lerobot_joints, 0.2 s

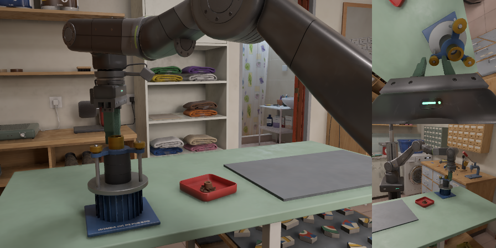R joints -52 61 23 0 96 -36, 553 529 177, 1 1 -100, -100 3 -1, 40. Torso joints 430. Camera -165 350 318, 99 1 -16, 1 -100 -1
{"j1.pos": -52.2, "j2.pos": 61.0, "j3.pos": 22.7, "j4.pos": -0.1, "j5.pos": 95.6, "j6.pos": -36.0, "grip.pos": 36, "t1.pos": 430.0}

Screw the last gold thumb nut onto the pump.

{"j1.pos": -52.2, "j2.pos": 61.1, "j3.pos": 22.5, "j4.pos": -0.1, "j5.pos": 95.8, "j6.pos": -35.8, "grip.pos": 32, "t1.pos": 430.0}
